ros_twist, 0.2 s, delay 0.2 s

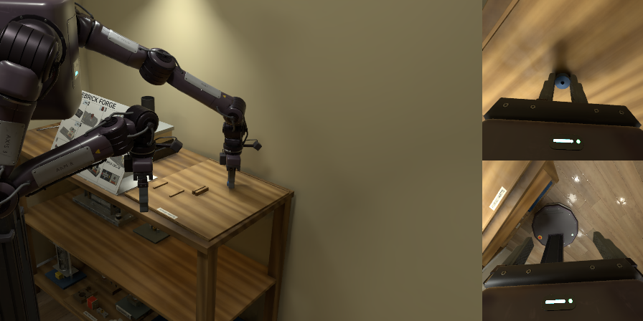R 288 -107 187, 0 0 -100, 0 -100 0, 110. L 599 249 27, 0 0 -100, -11 -99 0, 26. Base. Camera 284 -1176 776, 22 89 -41, 98 -21 6

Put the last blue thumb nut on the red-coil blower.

right_twist: {linear: {x: 0.000, y: -0.002, z: 0.000}, angular: {x: 0.00, y: 0.00, z: 0.00}}
right_gripper: {position: 0.110}
left_twist: {linear: {x: -0.007, y: 0.002, z: 0.006}, angular: {x: 0.00, y: 0.00, z: 0.00}}
left_gripper: {position: 0.000}
cmd_vel: {linear: {x: 0.000, y: 0.000}, angular: {z: 0.00}}
